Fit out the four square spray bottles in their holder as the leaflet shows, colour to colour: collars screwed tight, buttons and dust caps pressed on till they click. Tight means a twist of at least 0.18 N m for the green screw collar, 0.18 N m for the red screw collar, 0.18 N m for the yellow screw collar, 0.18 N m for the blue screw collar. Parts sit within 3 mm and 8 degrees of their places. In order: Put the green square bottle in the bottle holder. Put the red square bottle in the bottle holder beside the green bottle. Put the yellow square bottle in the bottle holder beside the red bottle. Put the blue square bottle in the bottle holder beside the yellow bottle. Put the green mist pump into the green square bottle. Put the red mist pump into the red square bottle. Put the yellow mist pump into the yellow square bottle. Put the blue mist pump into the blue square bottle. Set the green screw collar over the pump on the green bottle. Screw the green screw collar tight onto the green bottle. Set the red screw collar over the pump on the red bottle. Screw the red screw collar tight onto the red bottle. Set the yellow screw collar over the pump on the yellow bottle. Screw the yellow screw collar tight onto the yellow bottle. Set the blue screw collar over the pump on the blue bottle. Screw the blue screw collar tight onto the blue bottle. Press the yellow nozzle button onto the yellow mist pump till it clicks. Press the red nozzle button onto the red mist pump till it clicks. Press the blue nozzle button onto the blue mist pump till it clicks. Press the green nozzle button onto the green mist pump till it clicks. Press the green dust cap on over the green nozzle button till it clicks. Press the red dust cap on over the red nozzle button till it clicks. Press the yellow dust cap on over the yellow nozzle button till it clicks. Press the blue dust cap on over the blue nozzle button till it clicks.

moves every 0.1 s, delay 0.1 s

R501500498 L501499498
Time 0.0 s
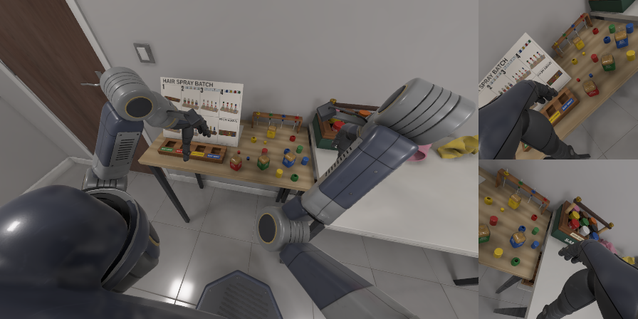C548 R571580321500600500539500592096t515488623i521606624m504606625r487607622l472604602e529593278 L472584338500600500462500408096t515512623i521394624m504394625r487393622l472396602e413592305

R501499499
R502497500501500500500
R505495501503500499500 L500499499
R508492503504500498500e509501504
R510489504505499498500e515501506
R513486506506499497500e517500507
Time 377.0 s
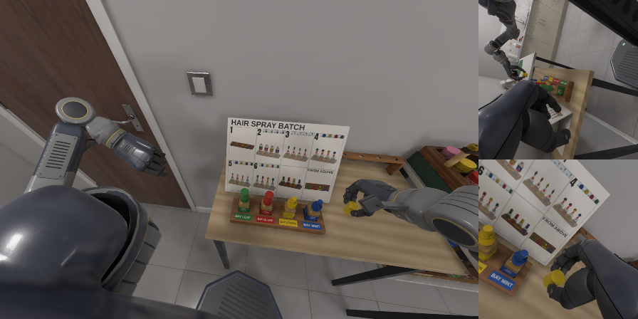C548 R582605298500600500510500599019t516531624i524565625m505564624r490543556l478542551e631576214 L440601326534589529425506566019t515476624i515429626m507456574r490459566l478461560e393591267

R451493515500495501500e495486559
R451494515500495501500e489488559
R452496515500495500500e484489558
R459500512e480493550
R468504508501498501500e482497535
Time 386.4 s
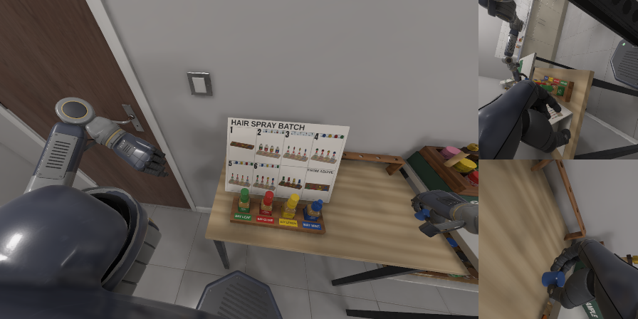C548 R652623301546589500501499600019t515531624i524564625m506565625r490541557l478541551e628578197 L440601326534589529425506566019t515476624i515429626m507456574r490459566l478461560e393591267

R449483503500502500500e504498514
R449483504500502500500e505498520
R449484504500502501500e506496526
R448485503500503501500e507494531
R447485503
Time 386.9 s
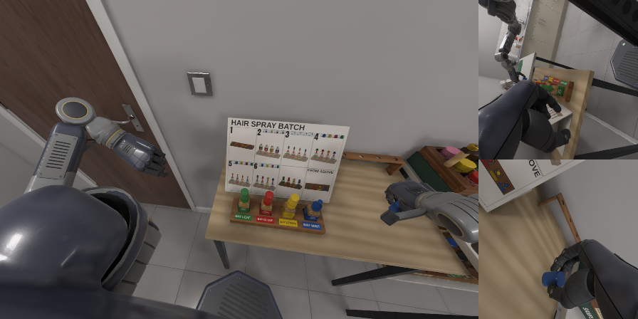C548 R624614303545589499505499600019t515531624i524564625m506565625r490543556l478542551e630577205 L440601326534589529425506566019t515476624i515429626m507456574r490459566l478461560e393591267

R448485503500502501500
R448486502499502501500
R447487502499502500500e496491559
R447489502500502500500e490489562
R448491503500502500500e485489562
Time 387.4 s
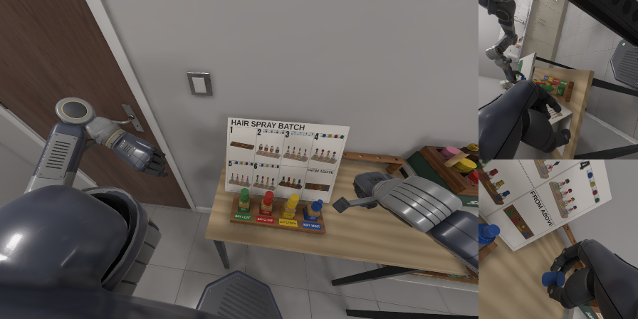C548 R595606305544590497509499600018t515531624i524564625m506565625r490543556l478542551e631574231 L440601326534589529425506566019t515476624i515429626m507456574r490459566l478461560e393591267

R449492503500502500500e479476562
R456494502e479467551
R465498501e481468538
R479505499e486480522
R491509498e494492509
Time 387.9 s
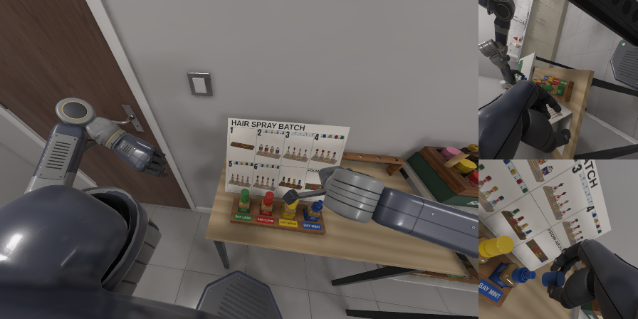C548 R570603306544590496511498599018t515531624i524564625m506565625r490543556l478542551e620560260 L440601326534589529425506566019t515476624i515429626m507456574r490459566l478461560e394591267

R498507498500500501500e498496502
hold
hold
hold
R502501499502500505500
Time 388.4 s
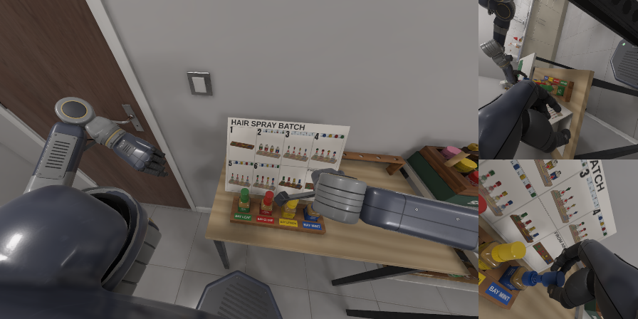C548 R567606306544590496512499599018t515531624i524564625m506565625r490543556l478542551e618558263 L440600326534589529425506566019t515476624i515429626m507456574r490459566l478461560e393591267

R503503498504500509500
R503505498503500506500
R501506499501500502500
R500509499
R500512499
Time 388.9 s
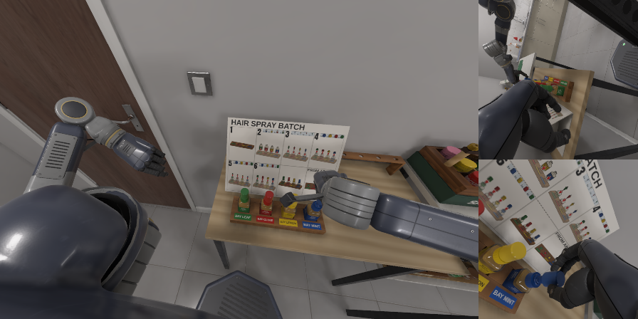C548 R568608306536593499512496599018t515531624i524564625m506565625r490543556l478542551e621561258 L440600326534589529425506566019t515476624i515429626m507456574r490459566l478461560e393591267

R500511499
R501508499
R501507499
R500508498
R500509498
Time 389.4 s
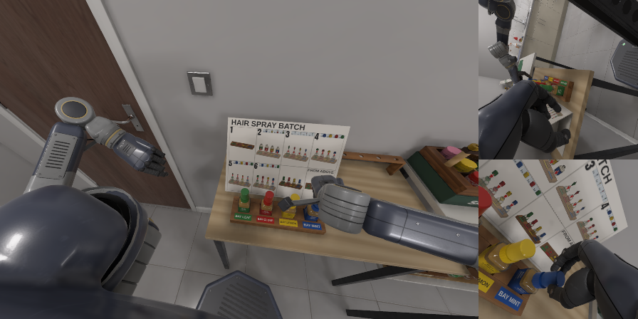C548 R568613306536593499512496599018t515531624i524564625m506565625r490543556l478542551e622564257 L440601326534589529425507566019t515476624i515429626m507456574r490459566l478461560e394591267

R501508500
R501507499
hold
hold
hold
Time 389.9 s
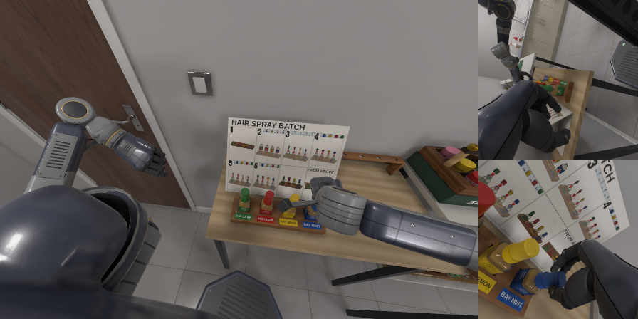C548 R568615307537593500512495599018t513531624i524563625m505564624r490543556l478542551e622566258 L441601327534589529425506566019t515476624i515429626m507456574r490459566l478461560e394591268

R502503499t504517495i498492498m501493498
R502500499t501506499i499497500m500498500
Rt500499500i500501500m500501500
R502500499t500498500i500502500m499502500
R502492498t500497500i500503500m500503500e501494499
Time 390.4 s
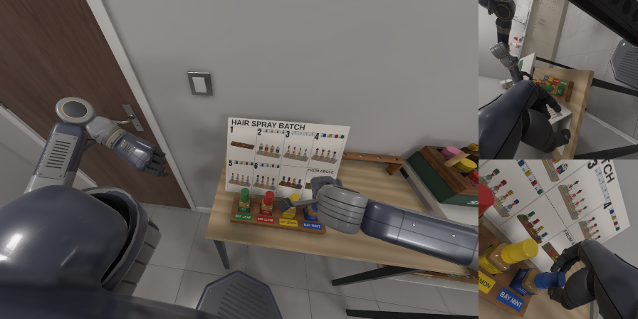C548 R568615307536593499512496599021t513529624i523564625m506565625r490543556l478542551e622565257 L441601326534589529425507566019t515476624i515429626m507456574r490459566l478461560e394591268

R503483499t500497500i500504500m500504500e501489499
R507478499501501501500t501487500i500512500m500512500r500498503l500499501e505488493
R514477499501503503500t501485500i500514500m501513500r500497504l501498505
R529479498501506506500t501489500i500511500m501510500r500500505l500499504
R543483496501508509500r500500503l500499503
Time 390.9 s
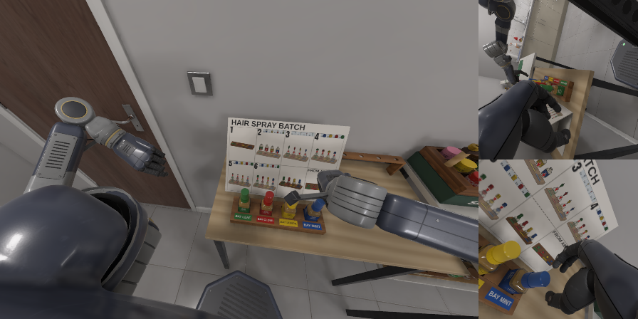C548 R571606307534594499514496599045t514517624i524576625m506577625r490541559l478540553e624561253 L440601326534589529425507566019t515476624i515429626m507456574r490459566l478461560e394591267

R550485494502509511500r500500502l500500502e520508439
R552487493502510512500r500500502e513509441
R553490493502511512500r500500502l501500502e506513447
R552492494503511511500r500500502e502515452
R551492494503510510500r500500502l500500502e498512462
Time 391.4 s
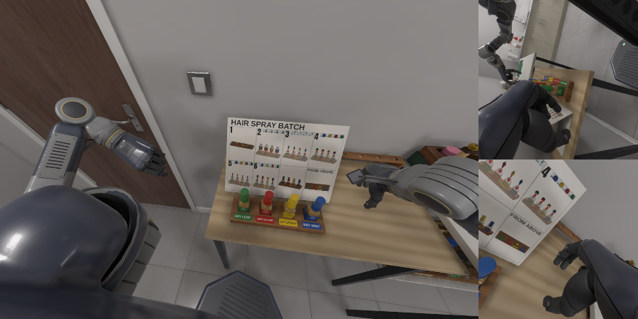C548 R596599305514599497532498595054t514512624i524581625m506581625r490541563l478540557e633566224 L440601326534589529425507566019t515476624i515429626m507456574r490459566l478461560e393591267

R548491494502509509500r500500502e497508472
R535488495501506506500e499502482
R520487497501503503500r500499501
R508491499
hold
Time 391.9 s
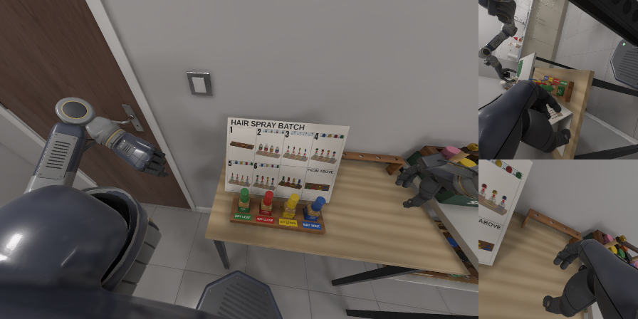C548 R617593303499600500545501589054t514512624i524581625m506581625r490541566l478540559e632569210 L440601326534589529425506566019t515476624i515429626m507456574r490459566l478461560e393591267

hold
hold
hold
hold
R500500498
R500501498
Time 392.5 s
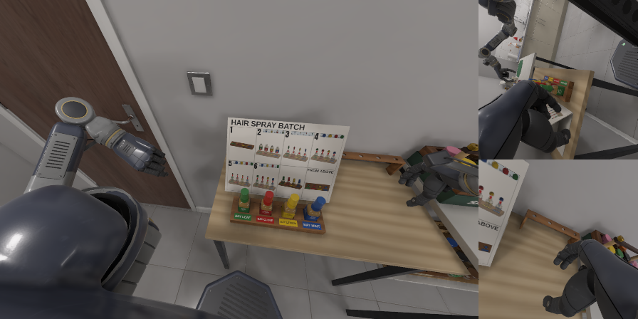C548 R618593303500600500545500589054t514512624i524581625m506581625r490540566l478540559e632569210 L440601326534589529425506566019t515476624i515429626m507456574r490459566l478461560e393591267

hold
hold
hold
hold
hold
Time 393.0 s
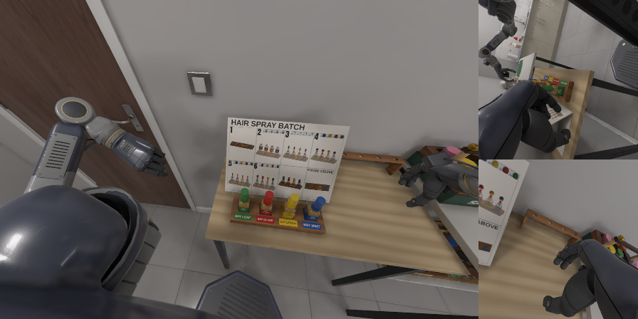C548 R618593303500600500545500589054t514512624i524581625m506581625r490540566l478540559e632569209 L440601326534589529425506566019t515476624i515429626m507456574r490459566l478461560e393591267

hold
hold
hold
hold
hold
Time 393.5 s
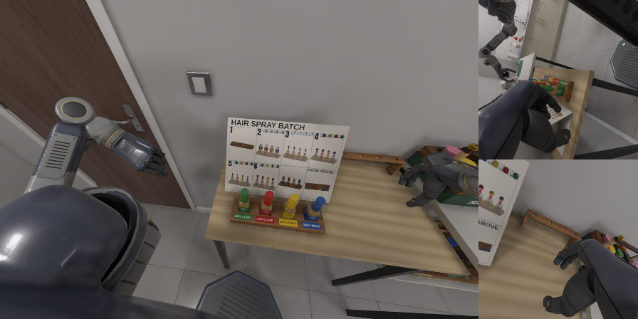C548 R618593303500600500545500589054t514512624i524581625m506581625r490540566l478540559e632569209 L440601326534589529425506566019t515476624i515429626m507456574r490459566l478461560e393591267

done
